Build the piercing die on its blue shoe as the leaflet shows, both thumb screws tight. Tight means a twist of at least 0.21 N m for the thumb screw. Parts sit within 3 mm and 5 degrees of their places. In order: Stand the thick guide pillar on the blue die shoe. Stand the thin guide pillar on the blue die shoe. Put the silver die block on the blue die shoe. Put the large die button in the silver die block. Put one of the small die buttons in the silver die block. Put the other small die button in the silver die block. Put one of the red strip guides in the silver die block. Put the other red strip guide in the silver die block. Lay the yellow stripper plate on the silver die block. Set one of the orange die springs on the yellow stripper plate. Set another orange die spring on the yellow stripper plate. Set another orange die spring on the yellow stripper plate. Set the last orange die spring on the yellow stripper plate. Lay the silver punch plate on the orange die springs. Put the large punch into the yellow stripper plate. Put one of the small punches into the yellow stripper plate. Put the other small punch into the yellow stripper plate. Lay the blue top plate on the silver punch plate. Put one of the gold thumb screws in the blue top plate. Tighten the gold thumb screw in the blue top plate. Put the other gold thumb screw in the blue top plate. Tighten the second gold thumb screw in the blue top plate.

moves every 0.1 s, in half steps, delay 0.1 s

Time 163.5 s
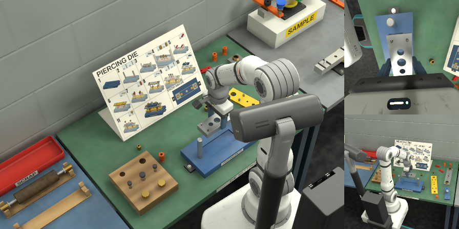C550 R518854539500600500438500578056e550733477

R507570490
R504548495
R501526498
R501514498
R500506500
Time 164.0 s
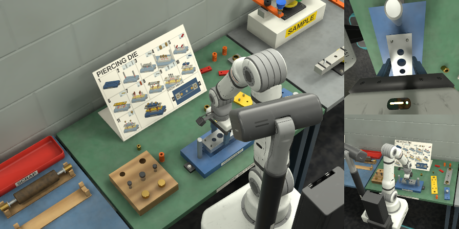C550 R520872536500600499438501578056e544736489

R501504498
hold
hold
hold
hold
hold
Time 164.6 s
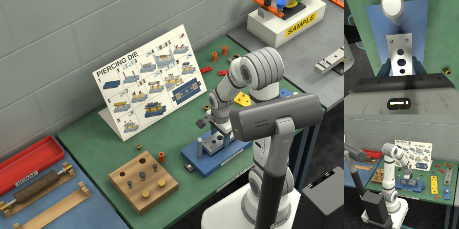C550 R520874536500600499438501578056e543737492

R501500498494498500500
R501508498486498498500
R500508500488500497500
R500502500492502498500
R500494500
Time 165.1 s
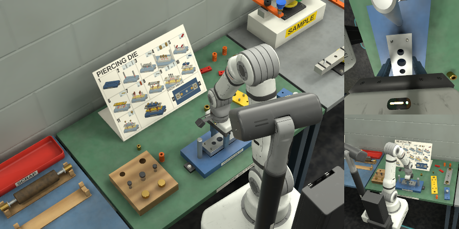C550 R520877536502600492437508578056e541739497

R503494505
R502494507
hold
R499494502504500499500
R500498500508500500500
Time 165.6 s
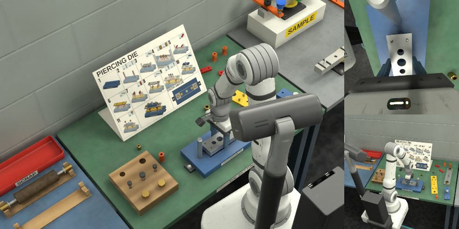C550 R520877537502600491438508578056e541739498

R500500500510500503500
R500500500509500505500
R500498500508500502500
R500496500506500502500
hold
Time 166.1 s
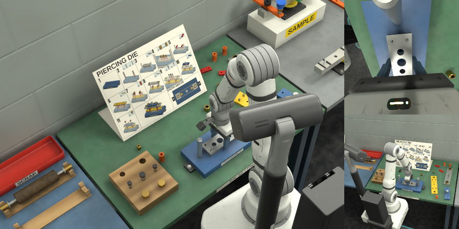C550 R521879537500600499437501578056e541739497

hold
R500500500500500500513
hold
hold
hold
hold
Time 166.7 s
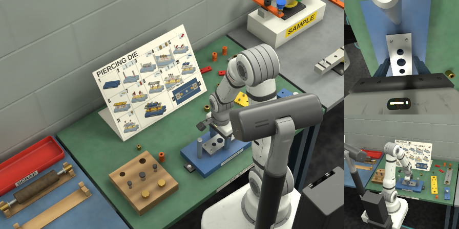C550 R520879537500600499437500578069e541739497

hold
R500484500
R501468504500500500496
R495460524500502500500
R490464551500506500489
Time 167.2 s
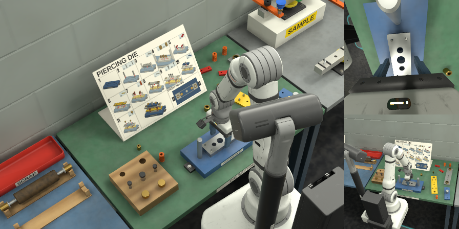C550 R521875537499600499438500578067e542738494

R480472584500510500500
R475480607500514500492
R473490621500514500500
R473496623500514500494
R473500615500514500500
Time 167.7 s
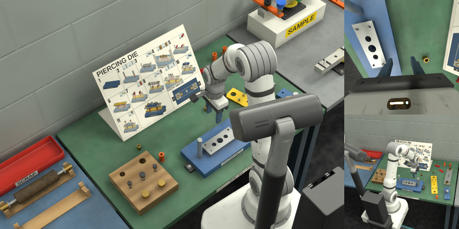C550 R515869563499600499446501584045e540741503

R477504602501512498500
R483508574502510499500
R489512547502506501500
R496510522
R497508510500500500497
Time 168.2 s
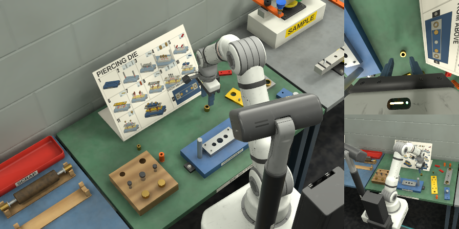C550 R510871583500600499453501588044e536750518

hold
hold
hold
hold
hold
R500510500
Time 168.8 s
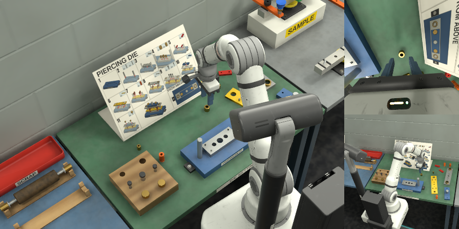C550 R510872584500600499453501588041e535751520

R500524500
R500538500
R500546500
R501542498
R501530498
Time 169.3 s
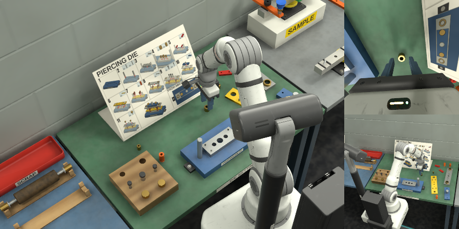C550 R510880584500600499453501588041e534754524

R500516500
R500508500502502501473
hold
R501500498500500500500
hold
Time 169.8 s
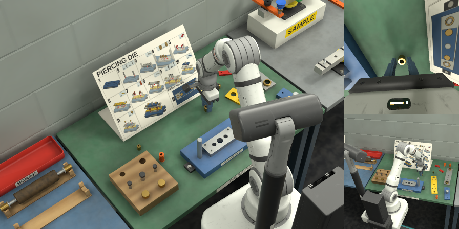C550 R510884584500600500454500589025e533756526

hold
hold
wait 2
R500484500
R502466494500506500500
R506452471500524500500
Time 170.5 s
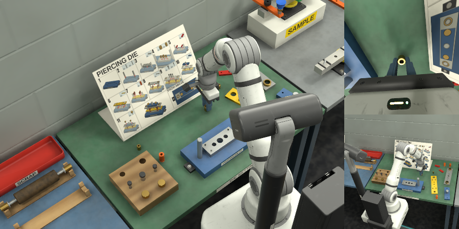C550 R510880583500600499455501589021e534754524

R512448443500546500500
R519448420500564500500
R523452407500578500500
R522456400498582499500
R522460400498584501500
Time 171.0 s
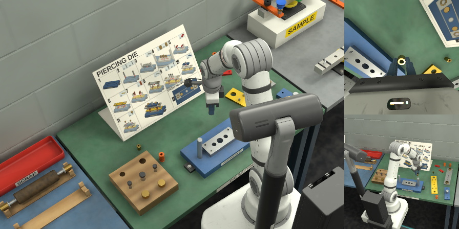C550 R514869566500600500505500600021e538744509

R522468400498584501500
R522478402498582499500
R519496412498572499500
R517514428498560499500
R511524455498538499500
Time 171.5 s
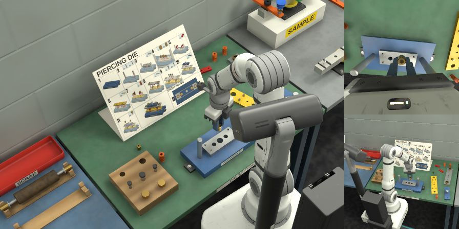C550 R520864539500600500572500569021e547735485

R504526478498518499500
R502520492500506500500
R501512498
R500504500
hold
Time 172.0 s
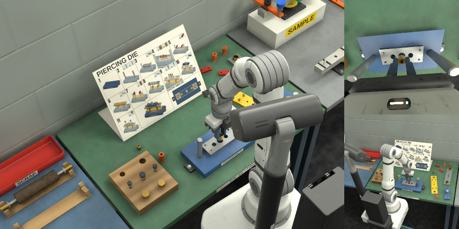C550 R520869536500600499578500563021e545736487

hold
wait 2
R500512500
R502522501
R502526501
R500522500
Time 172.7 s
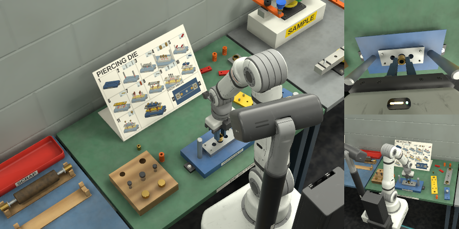C550 R521871537500600499578500563021e544736489

R501518498
R500512500
hold
R500500500500500500504
hold
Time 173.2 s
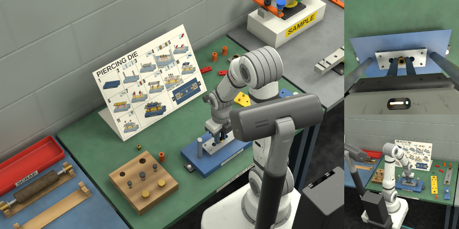C550 R521875537500600499578500563020e543737493

hold
hold
hold
R500500500500500500515
hold
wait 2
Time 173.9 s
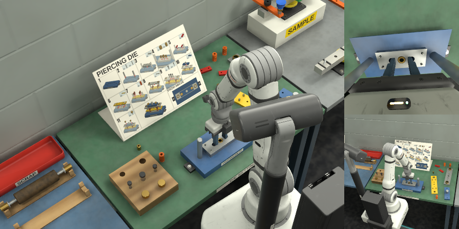C550 R521875537500600499578500563035e542737493

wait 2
R499486502
R500472508500504500500
R501468532500512500500
R503476561500522500500
R503482597500534500500
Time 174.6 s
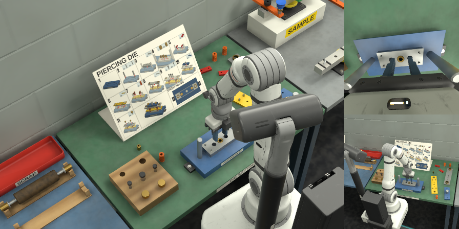C550 R521870541500600500581500558035e544737492

R504488616500542500500
R503492626500546500500
R505498628500548500500
R505500628500548500500
R505500628502546501500
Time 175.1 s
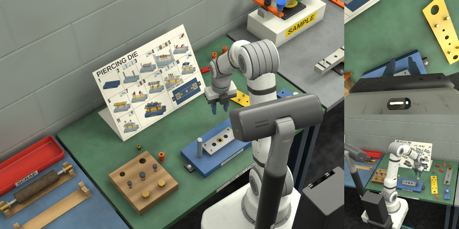C550 R521868569500600499596501526035e542743508

R505502628502546501500
R503504626502546501500
R504508618501542498500
R502510602501536498500
R502512573502528501500
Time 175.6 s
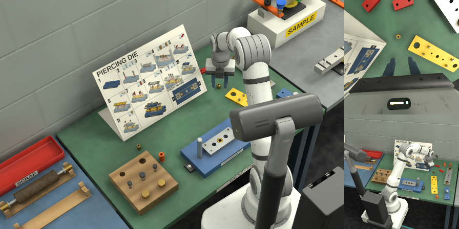C550 R522869602500600498599500485035e541757529

R501512548502518501500
R501510525502508501500
R499508510502504501500
hold
hold
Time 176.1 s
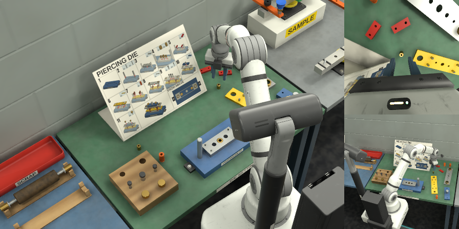C550 R523872614499600499595500470035e541765537

hold
hold
hold
R500510500
R500524500
R500540500
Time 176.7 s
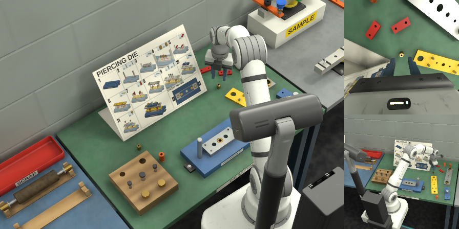C550 R523873614499600499595501470035e541765537

R498546499
R498540499
R501528498
R501516498
R500508500500500500473
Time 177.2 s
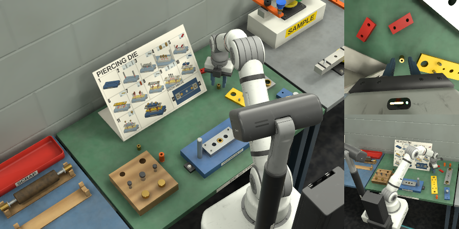C550 R522883614499600499595500470035e540769541

R500504500
hold
hold
hold
hold
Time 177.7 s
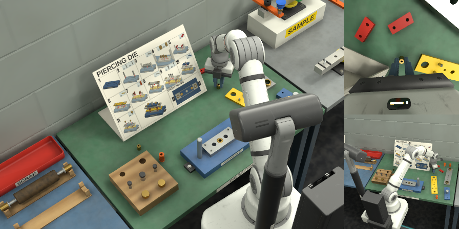C550 R522884614499600499595500470014e540770541

hold
R500500500500500500494
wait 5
R501484498
R500468494
R503458470500502500500
R503456438500504500500
R504456407500508500500
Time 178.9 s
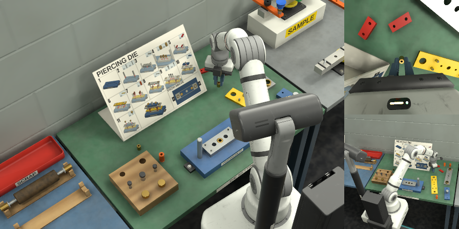C550 R523879611499600499595500469014e540766538

R506456385500508500500
R507460375498510499500
R505464373498510499500
R505468373498510499500
R506470371498510499500
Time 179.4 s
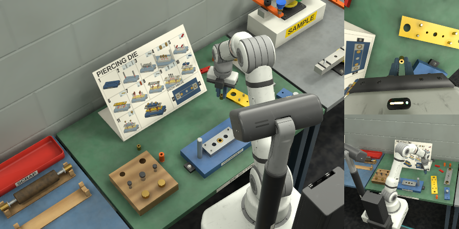C550 R524868583500600500593500462014e543747516

R506476369498510499500
R505486373498510499500
R505500387498508499500
R504514407499508502500
R503524440
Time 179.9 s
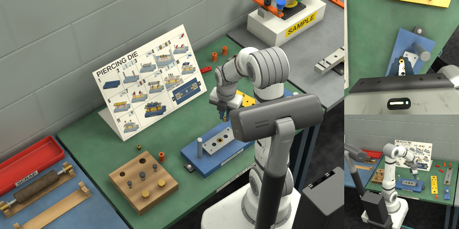C550 R526863550500600500589500454014e547736490

R503526470498502499500
R501520490
R499512498
R501504498
hold
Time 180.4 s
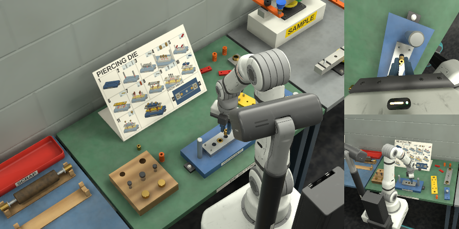C550 R526869541500600499588500452014e547736489

hold
hold
hold
R500512500
R500522500
R500526500
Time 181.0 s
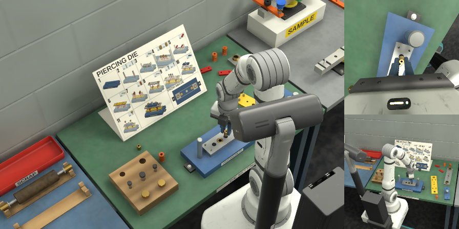C550 R526870541500600499588500452014e547736490

R500524500
R500518500
R500512500
R500506500
hold
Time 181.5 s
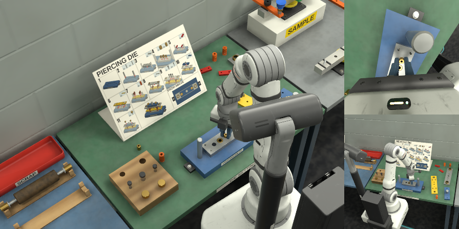C550 R526875541500600499588500452014e545738495

hold
hold
R501498498500500500515
hold
R500500500
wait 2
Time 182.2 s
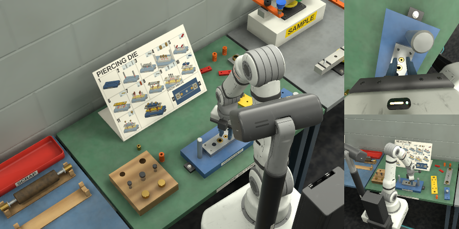C550 R526875541500600499588500452028e544738495

hold
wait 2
R500486500
R496474499
R474470497
R447476497
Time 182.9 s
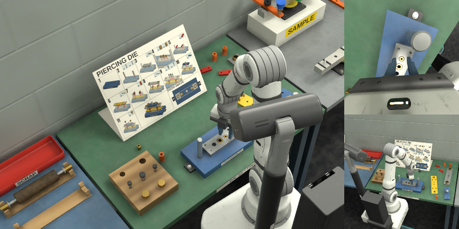C550 R526873541500600499588500452029e545737493

R416482497
R395486495500500500503
R386490492
R381496493499500502500
R379498492
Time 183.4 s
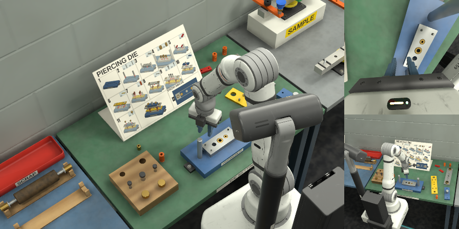C550 R504868540501600500588499452029e538738491

R377500494
R377500492
R379502492
R379504494
R381506493499500502503
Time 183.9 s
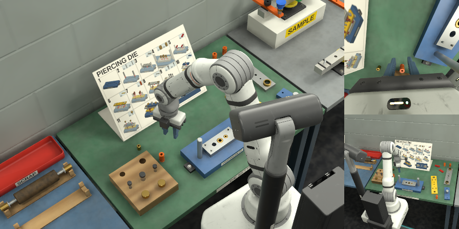C550 R472868538501600499588499452032e522743495

R393508494
R412510496
R437512496
R459512499
R480508498
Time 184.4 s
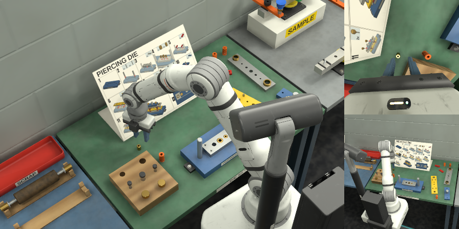C550 R447870536501600499588499452035e507752498

R492506500
hold
hold
hold
hold
